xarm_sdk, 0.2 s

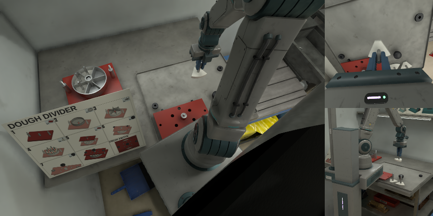R 361 -194 178, -1 0 -100, -32 -95 0, 11. Base. Camera 15 224 809, 36 -24 -90, -51 -86 2
arm.set_servo_cartesian([360.8, -194.1, 177.5, 179.7, 0.3, -18.7])
arm.set_gripper_position(87)
base.move(0.0, 0.0, 0.0)

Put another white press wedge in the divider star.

arm.set_servo_cartesian([397.2, -147.2, 181.4, 179.9, -0.2, -17.7])
arm.set_gripper_position(0)
base.move(0.1, 0.0, 0.0)
